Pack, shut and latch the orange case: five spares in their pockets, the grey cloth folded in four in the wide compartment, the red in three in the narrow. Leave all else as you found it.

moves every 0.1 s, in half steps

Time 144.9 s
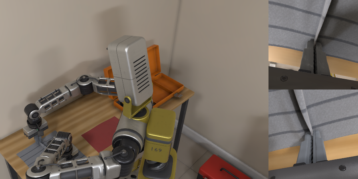C538 R393799516500600500432500426003e451731556 L437800474500600499567500574002e432721406

R500474502 L500472500
R500466502 L500466500
R500462500 L498464500
R500462500 L498462500
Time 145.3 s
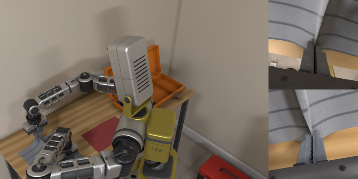C538 R393792516500600500432500426003e451727557 L437791474500600500567500574002e433718405

R498462500 L498462498
R498464498 L498462498
R497464496 L497464496
R497464494500498500500 L495464495
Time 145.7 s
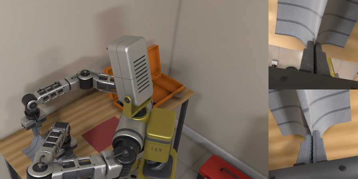C538 R392783515500600500432500426003e451723557 L437783473500600500567500574002e434714403

R495464495 L495464495
R493466495 L495464495
R493464493 L495466495
R495464493 L495464493
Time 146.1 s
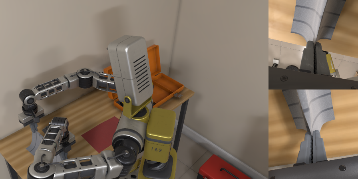C538 R391777514500600500433500426003e451720555 L436776472500600500567500574002e436711401

R495464493 L495464493
R495462493 L495464493e511480490
R495464493e501476482 L493466495
R495468495 L493468495
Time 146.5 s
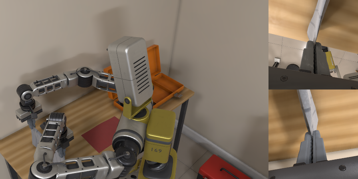C538 R390768513500600500433500426003e451716551 L434767471500600500567500574002e438707399

R495470495 L495470495
R495476495 L497476496
R495484497 L497484496
R500492498
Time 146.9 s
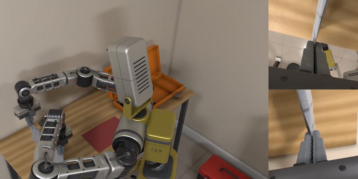C538 R389763512500600500433500426003e451713548 L434763470500600500567500574002e439705398

R500498500
L500500500
hold
L500500500502502500500
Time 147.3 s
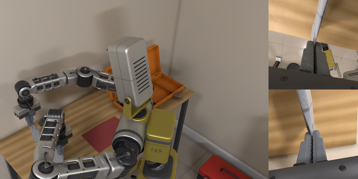C538 R389763512500600500433500426003e451713548 L434763470500600500567500574002e439705398

hold
L500500500500500500500
hold
hold
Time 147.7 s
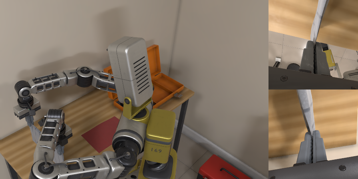C538 R389763512500600500433500426003e451713548 L434763470500600500568500574002e439705398

hold
hold
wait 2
R502504502 L502506502
R505510505500502500500 L505512505
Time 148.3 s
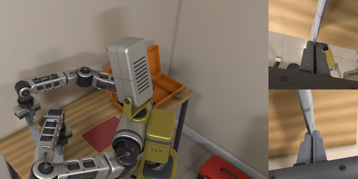C538 R389763512500600500433500426003e451713549 L434763470500600500567500574002e439705398

R505516509498502500500 L507516509500502502500
R508518511498500502500 L508518511498502502500e492494513
R512520510496500503500 L510520511496500503500
R512524512494500503500 L512522512497500505500
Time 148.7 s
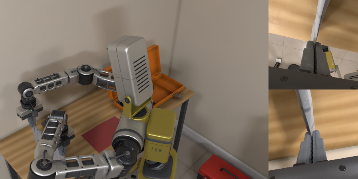C538 R391766513499600499432498426003e452714555 L435766472499600499568502573002e437705401

R512524514495500505500 L514524514495500505500
R515520516495500505500 L514520514495500505500
R517520516495500505500 L515520516495500505500
R515520516493500505500 L515520516493500505500
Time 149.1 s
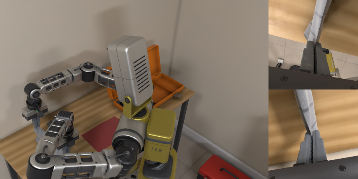C538 R394772517495600494433492427003e454717564 L439772475495600495568507573002e435705407

R515520516493500505500 L515520516493500507500
R515520518493500507500 L517520516493500507500
R515520516493500507500 L517520516495500505500
R515520516493500505500 L515520516495500505500
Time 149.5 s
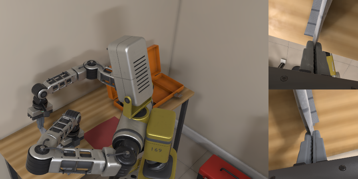C538 R397776521490599489433485427003e457719574 L442776479490599490567514573002e432705416

R515520516495500505500 L513520516495500505500
R515520516495500505500 L515520516493500505500
R515522516495500505500 L515520516493500507500
R512522514493500505500 L513522516495500507500
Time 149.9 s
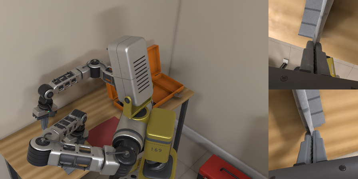C538 R401781524486598485434480428003e461722581 L445781482486598485566521572002e430706425

R514520514493500507500 L512522514495500505500
R515520516493500507500 L514522514493500505500
R515522516493500505500 L515520516493500507500
R513522516495500505500 L515520516495500507500
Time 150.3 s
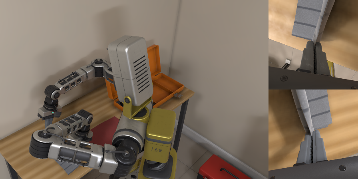C538 R404785527482596480435473429003e466726588 L448785485481596480565527571002e429708435

R514520514495500505500 L515520516495500505500e503504548
R514520514493500507500 L515522516493500505500
R515520516493500507500 L515520516493500507500
R515522516493500505500 L515520516493500507500
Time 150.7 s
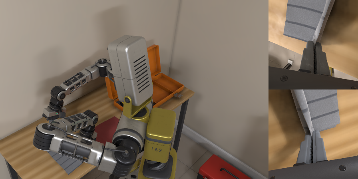C538 R407790531477594475436467431003e471729593 L451790489477594475564534569002e430709445

R515520516493500505500 L517520516495500505500
R515520518495500505500 L517520516495500505500
R515518518495500505500e523504521 L515518516495500505500
R515518516495500505500 L515516518497500505500
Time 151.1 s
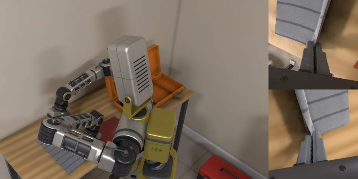C538 R410794534474592471438461432003e477731598 L454794492473592471562539568002e432713455

R512514514 L515514516496500503500
R510510513498500502500 L510510513
R510512515 L507510509498500502500
R510510513498500500500 L507506509
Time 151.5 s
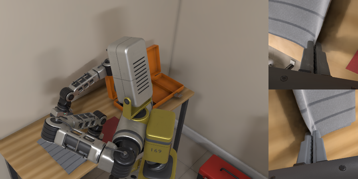C538 R412796536472591470439459433003e480732601 L457797495472591470561541567002e433715460

R508508511 L505502507
hold
hold
hold
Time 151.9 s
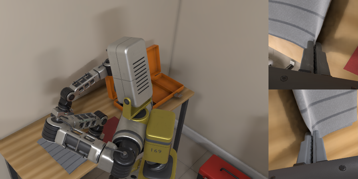C538 R412797537472591469439458433003e481732601 L457797495472591470561541567002e434716461

hold
R505504507
L503498504
L503498506
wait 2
L503498504
hold
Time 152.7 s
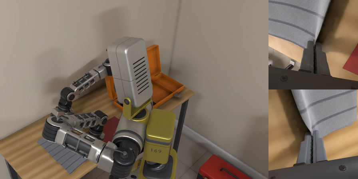C538 R412797537472591469439458433003e481732601 L457797496472591470561541567002e434716461

Re500492500
R505506505e496472499
R503504504e489454496
Re486448490 Le500502500
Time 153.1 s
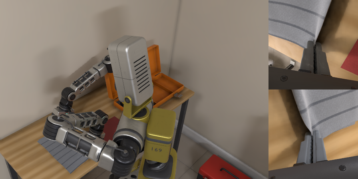C538 R413798538472591469438458433003e480727601 L458797496471591470561542567002e434715462

Re486450488
Re485448484
Re485448480
Re487450478
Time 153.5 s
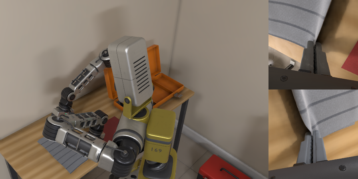C538 R413798538472591469438458433003e477716598 L458797496472591470561542567002e434716461

Re486450476
Re486452472
Re488460475
hold
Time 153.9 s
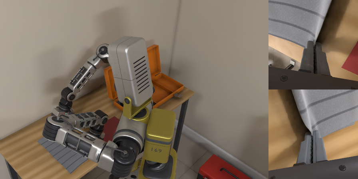C538 R413797538472591469439458433003e474706592 L458797496472591470561542567002e434716461

hold
hold
hold
R500500500500500500520 L500500500500500500520
hold
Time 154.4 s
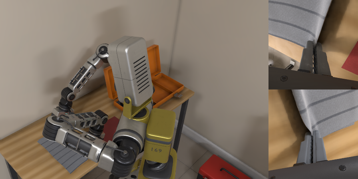C538 R413797538472591469439458433005e473705592 L458797496472591470561542567017e434715461

hold
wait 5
L498502498
L497502496
hold
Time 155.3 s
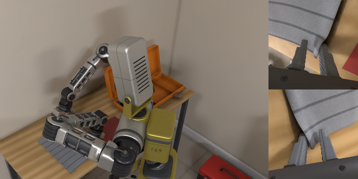C538 R413797538472591469439458433023e474705592 L457797496471591470561542567022e434715461

hold
hold
R503498504 L505498505
R507494509500500500505 L509494509500500500505
R512484514e522506525 L512486512
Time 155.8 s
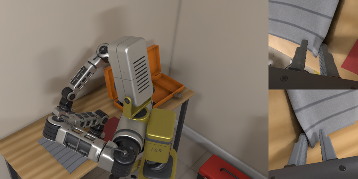C538 R414797538472591469438458433024e475705593 L458797497472591470561542567028e434715462

R512476514e529512532 L512476512
R512472512e530512528 L512470512
R509468509500500500506e528510522 L507466509500502498506e507480503
R505464505504502497500e518506515 L498466502501504496500
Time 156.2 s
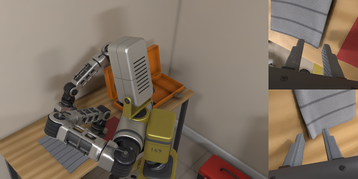C538 R416791541472591469439458433034e481707599 L461791499472591470562541567033e436712463

R503466504505506493508e505502505 L491468495505506493508
R502470502510512486500e493496495 L482470487508510487500
R502468502513516482507e486490486 L473468482511514482507
R504470501515520480500 L468470476513518478500
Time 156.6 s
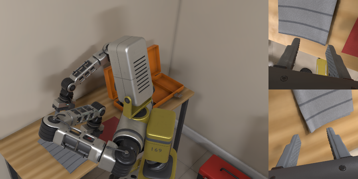C538 R417783542478595478430469436049e480707598 L457783497478595477570531564048e432708452

R504470501513522478508 L466474475513522478508
R504474501511522480500 L468478474511524482500
R504482501510522484500 L468482476510524484500
R506486499506524489500 L466486479508524489500
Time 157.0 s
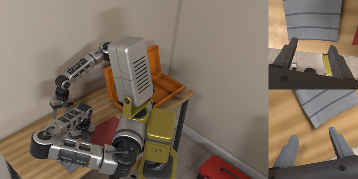C538 R418778542489599489417485447057e476702593 L450778492490599489584515553056e429709432

R510490497504526489500 L465490481507526491500
R515492494503530491500 L461492484505530493500
R519492491503532493500 L455492484505532493500
R524492486503534493500e500478488 L453492485505534493500
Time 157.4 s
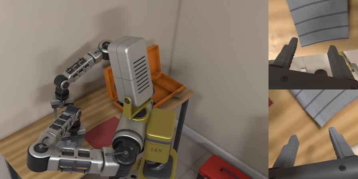C538 R421776541493600493406492466057e475699591 L441776488494600495594507534056e430711420

R526494484503534491500 L453492485505534495500
R528494482501536494500 L454494489505536495500
R530494481501536494500 L454496493503536495500
R532496481501536496500 L459498496504536497500
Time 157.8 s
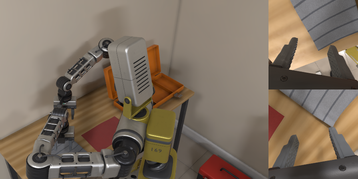C538 R427774537497600496400497492057e475695588 L431775485498600500600502508056e431714413

R530498481501534496500e502480490 L463498497504536497500
R525498480499532496500 L468496503504534497500
R521498481497532496500 L475498508504532497500
R517500479498530498500 L482500513504530497500e497500509
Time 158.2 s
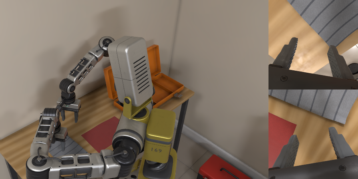C538 R433774533499600496402499518057e476692586 L424774486501600503598500482056e431716412

R515500478500528500500 L486502516502530500500
R512502474498530500500 L489502518502530500500
R510502472496530501500 L489502518504530499500
R506502471496530501500e494486477 L487502518504530499500
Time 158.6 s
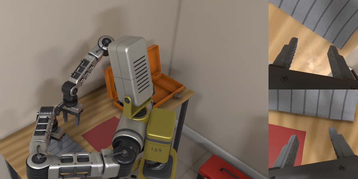C538 R435774527498600495408500539057e474689583 L421775489503600505592499460056e430716415

R506504471498530500500 L487502518502530500500
R506504471498528502500 L489502518502528498500
R504502471496526503500 L491502520502524498500
R502502473496522503500 L492502515502522500500
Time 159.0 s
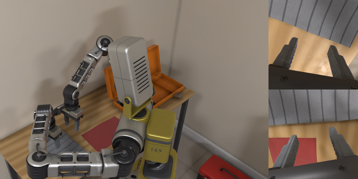C538 R436775521495600495419499558057e473686578 L419775493505600505581499442056e429718420

R501502478498518500500 L494502513502520500500
R499502482498514500500 L493502509502514500500
R500500486498510502500 L495502509502508500500
hold
